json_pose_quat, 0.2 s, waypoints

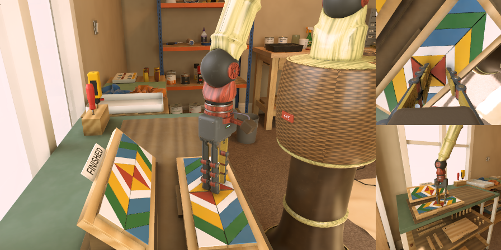R 570 210 59, 0 0 -100, -86 -51 0, 36. Base. Camera 837 759 445, -31 -88 -37, -94 34 -1
{"arm": {"position": [0.570, 0.210, 0.059], "rotation": [0.001, 0.870, -0.493, 0.000], "gripper": 0.036}, "base": [0.000, 0.000, 0.000]}

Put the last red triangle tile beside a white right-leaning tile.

{"arm": {"rotation": [0.000, 0.870, -0.493, 0.000], "gripper": 0.049}}
